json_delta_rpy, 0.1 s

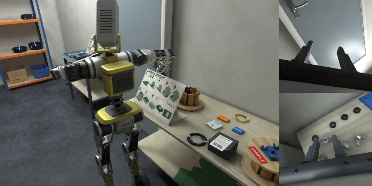R 221 -717 836, -21 -71 -67, -96 28 0, 33. L 405 -205 1205, 50 -87 0, 71 41 57, 62. Base. Camera -1032 486 1620, 74 -49 -46, -56 -83 -2

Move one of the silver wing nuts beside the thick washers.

{"right": {"position": {"x": 0.1, "y": 0.3, "z": -0.3}, "rotation": {"roll": 0.2, "pitch": 0.0, "yaw": -0.2}, "grip": 0.00}}
